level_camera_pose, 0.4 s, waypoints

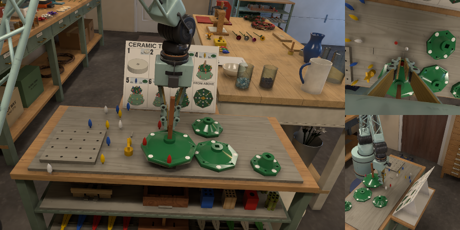R 24 526 803, 0 100 0, 100 0 1, 13. Camera 613, 3 52 85, 100 -6 0
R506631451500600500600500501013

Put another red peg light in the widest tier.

R506632451500600500600500501027
